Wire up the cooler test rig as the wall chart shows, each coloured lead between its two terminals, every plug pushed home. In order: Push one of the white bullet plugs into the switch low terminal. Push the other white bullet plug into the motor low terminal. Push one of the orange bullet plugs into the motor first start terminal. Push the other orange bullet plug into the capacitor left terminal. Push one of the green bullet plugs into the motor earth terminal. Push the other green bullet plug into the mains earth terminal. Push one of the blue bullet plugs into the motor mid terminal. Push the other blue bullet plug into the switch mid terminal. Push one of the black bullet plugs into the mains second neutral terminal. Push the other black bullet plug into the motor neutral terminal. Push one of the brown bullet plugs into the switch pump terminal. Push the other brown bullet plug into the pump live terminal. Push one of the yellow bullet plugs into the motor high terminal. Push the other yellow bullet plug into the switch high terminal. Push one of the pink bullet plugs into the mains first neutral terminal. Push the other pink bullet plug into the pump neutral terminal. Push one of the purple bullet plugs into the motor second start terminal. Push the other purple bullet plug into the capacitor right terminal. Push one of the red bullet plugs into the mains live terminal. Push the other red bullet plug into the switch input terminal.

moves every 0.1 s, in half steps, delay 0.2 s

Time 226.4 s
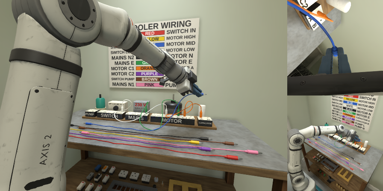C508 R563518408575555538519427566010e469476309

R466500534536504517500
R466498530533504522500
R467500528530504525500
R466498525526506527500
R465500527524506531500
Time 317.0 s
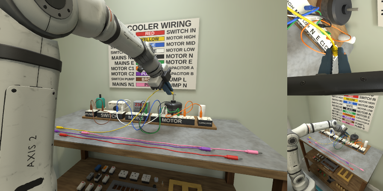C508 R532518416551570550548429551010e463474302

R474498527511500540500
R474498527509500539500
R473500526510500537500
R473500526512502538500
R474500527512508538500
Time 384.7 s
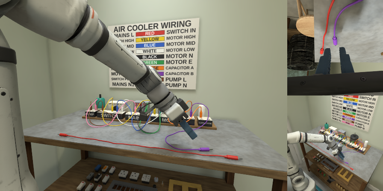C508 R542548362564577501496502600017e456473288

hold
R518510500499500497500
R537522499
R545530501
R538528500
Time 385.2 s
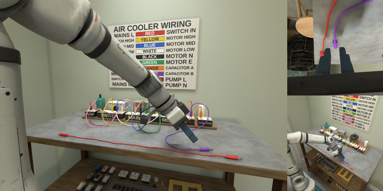C508 R544550362564577501496502600017e456473289

R527524501
R516520499
R506514501
R503512499
hold
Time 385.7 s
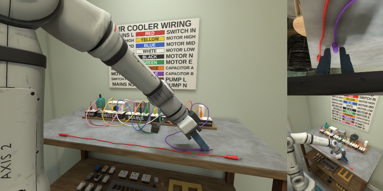C508 R552557362564576501496502600017e461473295

R500502500
hold
R500500500500498500483
hold
R500498500500500500500
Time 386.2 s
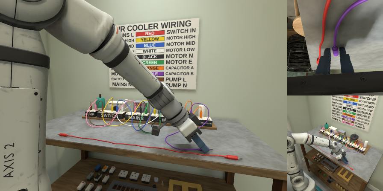C508 R553559362565576501496502600017e462474296

hold
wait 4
R500502500
hold
hold
hold
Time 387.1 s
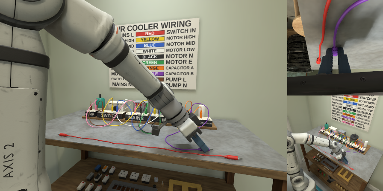C508 R553559362565576501496502600010e462474296

R502474501
R502444501502500501500
R502416508511500501500
R504406518522500501500
R511404535531500501500
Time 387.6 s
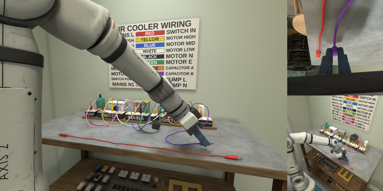C508 R553551362564577502496501600010e461473294

R515410549536500501500
R522416561538500502500
R524422565540500501500
R527432569540498501500
R527446569540498501500
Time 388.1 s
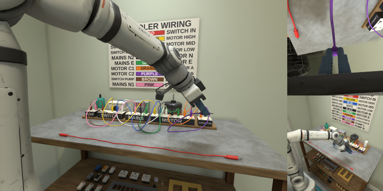C508 R557528373563574524497472596010e457473290

R528464567538500505500
R527480564538502509500
R527490560535502514500
R524496553532502521500
R521498545529502527500
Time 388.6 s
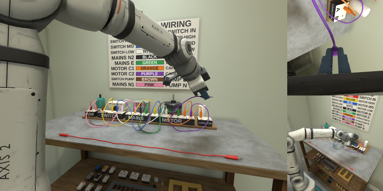C508 R563518390560565547499441581010e462474295

R518500539524502531500
R517500532521504534500
R515500528515504535500
R514500525512504538500
R513500523509504539500
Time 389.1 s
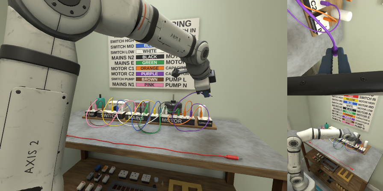C508 R569518400545566560519427566010e471475303

R513500523506504540500
R514498521502502539500
R516498522500500538500
R516500522500500538500
R516500522499502540500
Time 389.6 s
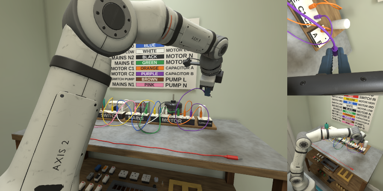C508 R572518406522575563546435561010e484479311

R513500523499502540500
R513500523500506538500
R514500521500510538500
R512500520501514537500
R512502520502516535500
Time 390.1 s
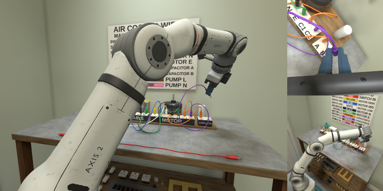C508 R576518412497579562567456560010e501489322

R510498519505518534500
R510500519505518534500
R509500516505520534500
R508502515505522532500
R509506514508524532500
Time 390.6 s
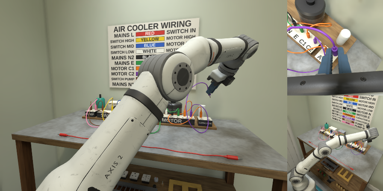C508 R578519417482574565585479547010e513500328

R506514514508526527500
R504536509508530520500
R502558505504532514500
R500576500503524506500
R500582500501514503500
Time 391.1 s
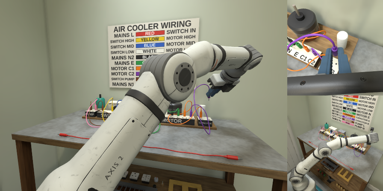C508 R580524420482565574597498525010e514500327

R501570498
R503552499498502499500
R501530498
hold
hold
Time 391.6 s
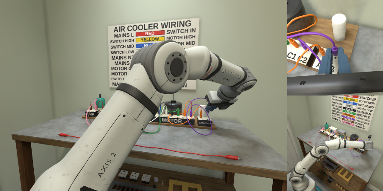C508 R580541420488564576599500516010e509495325

hold
hold
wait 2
R499504502
R498508504
R498512504
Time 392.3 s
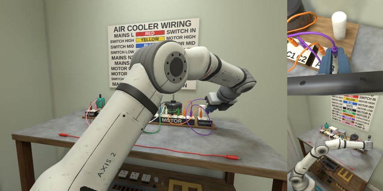C508 R580542420488564576599500516010e509495325

R500510500
R500510500
R500512500
R500514500
R500518500
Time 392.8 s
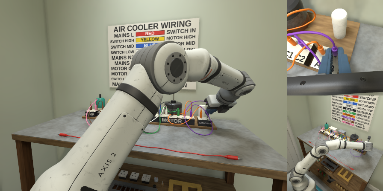C508 R580544420488564576599500516010e509496325

R501518503
R499516502
R501518503
R501520503
R501524503
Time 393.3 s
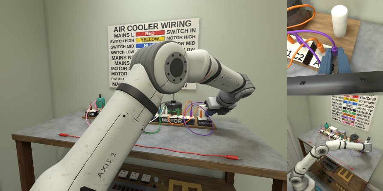C508 R580546420488564576599499516010e510496325

R501526503
R501526503
R502502501500500500500
R501502503497500501500
hold
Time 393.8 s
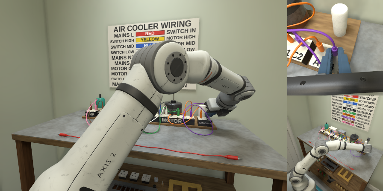C508 R580547420488563577599499516010e510496325

hold
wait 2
R501500503498500499500
R501498503
hold
hold
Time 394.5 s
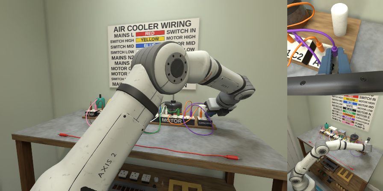C508 R580547420488564576599500516010e510496325

R500500500500500500500
hold
hold
hold
R500500500500500500515
R500500500500500500507
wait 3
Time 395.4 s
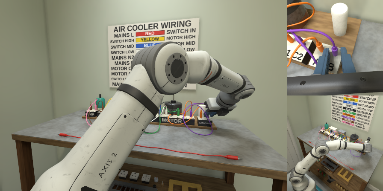C508 R580547420488565575599500516025e510496325

hold
R500494496
R502478483
R504460466499500497500
R506444451496496495500
R507438445491492491500
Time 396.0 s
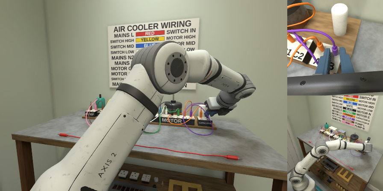C508 R580546419488565575599500516017e509495325

R508440450483486484500
R505444457475482480500
R502450462472482476500
R496456461474482477500
R489464458474480477500
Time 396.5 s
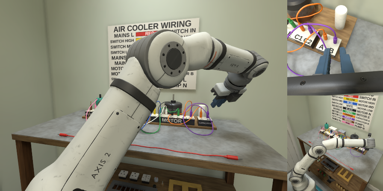C508 R581531407489574567596492525017e508492320

R482474452474480477500
R475484448474480477500
R470492446474480477500
R469500447474480477500
R468504449472482476500
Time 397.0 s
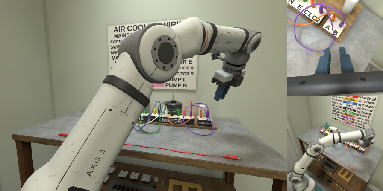C508 R578523395496589546587480544017e503489319

R470506450472482476500
R468508449474480477500
R469508447474480477500
R469506447474480477500
R468504449472482476500
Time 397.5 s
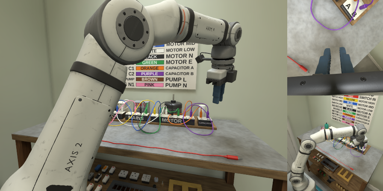C508 R571523382510596525573476563017e489482313

R468506449471482478500
R469506452474482477500
R472508451474480477500
R472510451474480477500
R475518453474482477500
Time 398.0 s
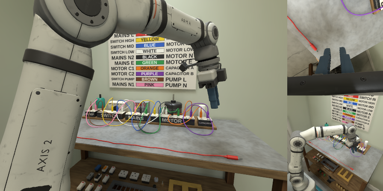C508 R563525369528596505556479580017e475476305

R481526456474482477500
R485534460472480476500
R492542468472480476500
R498554474475482480500
R508568481478486482500
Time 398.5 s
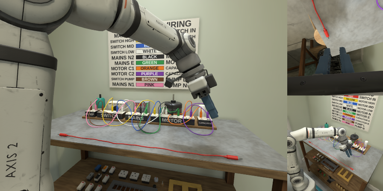C508 R557530357548587490538490592017e464474297

R514574487485488485500
R513568493490494493500
R509552496496498498500
R504528500
hold
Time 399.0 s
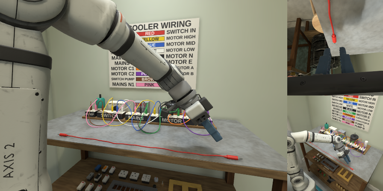C508 R559546353561577483526501597017e463474297

hold
hold
R517510493
R533522488
R542530486
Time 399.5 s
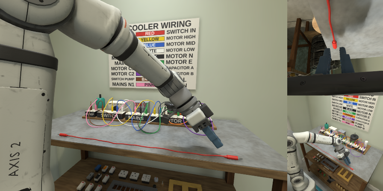C508 R559550353562577482526502597017e464474298

R533528488
R525524491
R516520495
R508514498
R503510499
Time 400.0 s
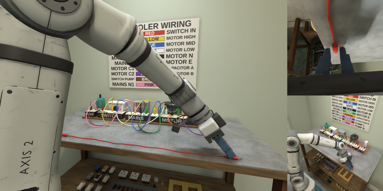C508 R568557350561577482526502597017e469475301

R500506500
hold
hold
R500500500500500500483
hold
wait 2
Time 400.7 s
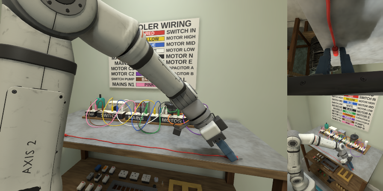C508 R568559350562577482526502597017e470475302

hold
hold
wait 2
R499474502
R498444504503502499500
R499416511511506497500
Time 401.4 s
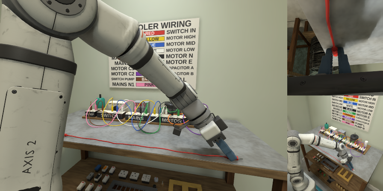C508 R568559350562577482526502597010e470475302

R499408522519510494500
R494410542527514492500
R486418560531516489500
R476424575533516486500
R469428583533516486500
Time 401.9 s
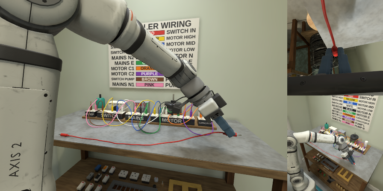C508 R568540355563576488532489594010e465474298

R460436588533516486500
R452446590533516486500
R441458591531514485500
R432470590530514486500
R429484591532514490500
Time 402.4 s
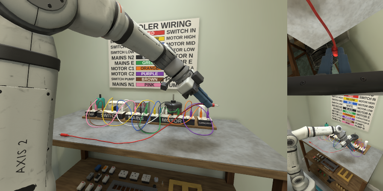C508 R558522375572570499542459581010e464474300

R430494590534514495500
R433500584536512501500
R435500576538510505500
R439500567537506511500
R441498559537504515500
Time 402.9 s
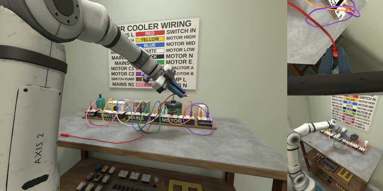C508 R540518398577563508547435560010e463475307

R444498554534504521500
R442498549533504522500
R441498548532504526500
R437498546530504529500
R436500548526502532500
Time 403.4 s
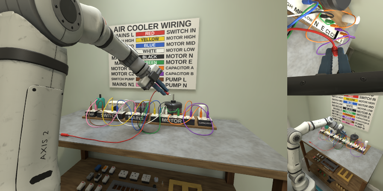C508 R525518414569568525559427534010e462475309

R436500548524500531500
R437500546523500533500
R437500546523500533500
R437500546523500533500
R437500546523500533500
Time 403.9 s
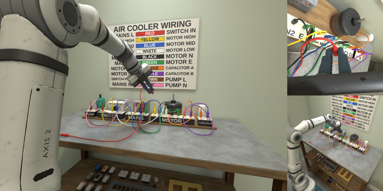C508 R509518426550577541578440517010e461476311

R443500544523504533500
R450498544523506533500
R455500542523506533500
R460500537526508532500
R466500534525508529500
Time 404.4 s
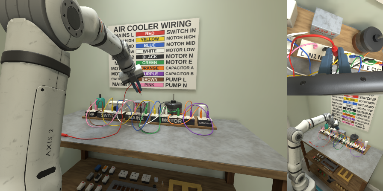C508 R493519437529578556593463504010e461476314

R470500531525508529500
R472512531525510529500
R475530525524514527500
R484560517517514518500
R494586508510514510500
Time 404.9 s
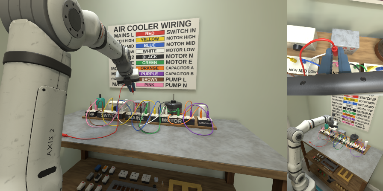C508 R485520447514569571599489491010e461476314

R497592496504510505500
R496576486
R496546478
R494526477
R495510484
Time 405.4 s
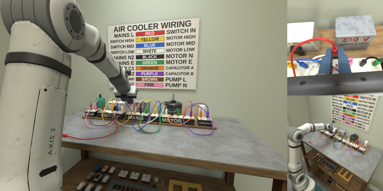C508 R482538448515564576598500481010e461477315

hold
hold
hold
R501500498
R500502500
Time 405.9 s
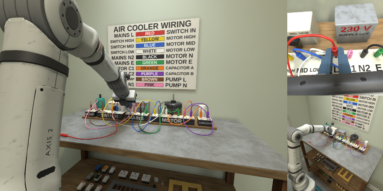C508 R481542445515564575598500481010e460476313

R500506500
R499512502
R500512500
R500512500
R500510500
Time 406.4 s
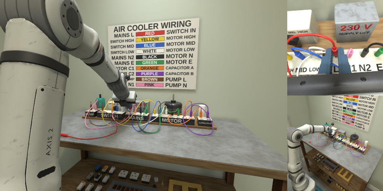C508 R481543445515564575598500481010e460476314

R500512500
R499514497
R499516497
R499518497
R499518497
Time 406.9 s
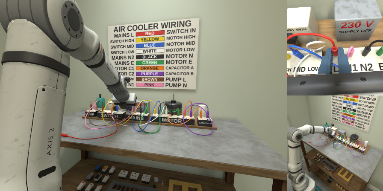C508 R481546445515563576598500481010e460476315

R499522497
R499524497
R499526497
R499526497
R499502502500500500500
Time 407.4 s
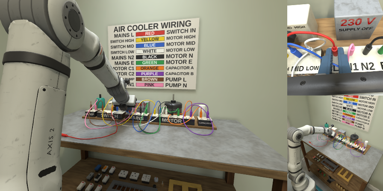C508 R481547445515562577598500481010e461476315

R500502500496500500500
hold
hold
hold
hold
